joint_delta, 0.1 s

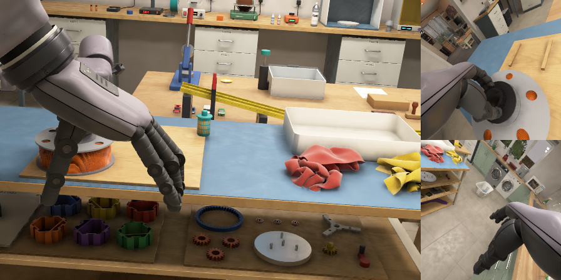R joints -44 117 120 18 -27 101, 487 -386 321, 0 0 -100, 100 0 0, 96, tips 15 -12 123, 26 105 124, 5 106 125, -16 106 122, -40 102 103. L joints 21 8 67 -24 -109 121, 441 441 114, 0 1 -100, 63 -78 -1, 47, tips 15 -15 124, 23 -77 125, 5 -77 125, -12 -43 55, -28 -40 51. Torso joints 801. Base. Camera 462 -867 557, 24 91 -35, 97 -23 6

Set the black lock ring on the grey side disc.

L500499493501507504486t504463490i498520496m500518494r500500500l500500500 B500500500
